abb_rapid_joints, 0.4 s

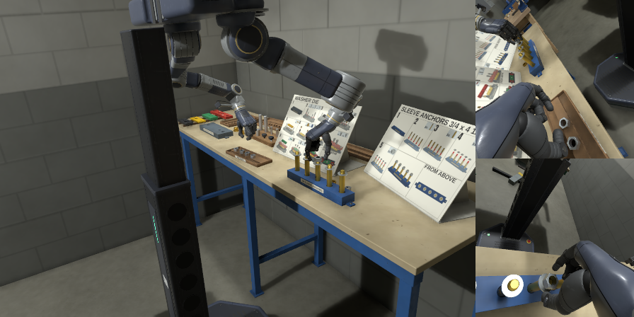R joints 17 59 -87 51 97 -89 -118, 439 -71 128, 0 0 -100, -86 51 0, 25, tips 15 19 124, 15 75 126, 6 43 74, -10 40 66, -21 39 59. L joints 77 61 -105 63 107 -73 -110, 384 371 101, 0 0 -100, 0 100 0, 19, tips 17 -23 107, 17 -71 108, 6 -43 74, -10 -40 66, -21 -39 59. Torso joints 810. Base. Camera -357 -979 595, 43 83 -35, 87 -48 -8
T_ROB_R: MoveAbsJ [17.2,59.1,-87.2,50.9,97.3,-89.0,-117.7], vmax, fine, tool0;
T_ROB_R: g_MoveTo 24.9;
T_ROB_R: Set_thumb [14.8,18.9,124.4];
T_ROB_R: Set_index [15.3,74.7,125.8];
T_ROB_R: Set_middle [5.8,43.0,73.7];
T_ROB_R: Set_ring [-9.8,40.1,65.7];
T_ROB_R: Set_little [-21.4,38.9,59.3];
T_ROB_L: MoveAbsJ [77.2,61.1,-104.8,62.9,107.3,-73.5,-109.8], vmax, fine, tool0;
T_ROB_L: g_MoveTo 19.4;
T_ROB_L: Set_thumb [16.5,-22.5,106.8];
T_ROB_L: Set_index [17.0,-70.7,107.7];
T_ROB_L: Set_middle [6.1,-43.2,73.9];
T_ROB_L: Set_ring [-9.6,-39.9,65.7];
T_ROB_L: Set_little [-21.1,-39.1,59.2];
Set_torso [809.6];
Set_base [0.0,0.0,0.0];

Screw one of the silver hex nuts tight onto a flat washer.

T_ROB_R: MoveAbsJ [8.9,62.1,-89.6,44.2,96.6,-96.2,-134.3], vmax, fine, tool0;
T_ROB_R: g_MoveTo 12.2;
T_ROB_R: Set_thumb [15.8,29.4,122.9];
T_ROB_R: Set_index [16.4,64.0,124.3];
T_ROB_R: Set_middle [5.8,44.0,71.6];
T_ROB_R: Set_ring [-9.8,40.1,63.7];
T_ROB_R: Set_little [-21.4,39.9,57.3];
T_ROB_L: MoveAbsJ [77.3,61.2,-104.9,63.1,107.2,-73.5,-109.6], vmax, fine, tool0;
T_ROB_L: g_MoveTo 19.0;
T_ROB_L: Set_thumb [16.7,-23.3,106.8];
T_ROB_L: Set_index [16.2,-70.7,107.4];
T_ROB_L: Set_middle [6.1,-43.3,73.2];
T_ROB_L: Set_ring [-9.6,-39.9,65.0];
T_ROB_L: Set_little [-20.9,-39.0,59.3];
Set_base [-0.1,0.1,0.0];
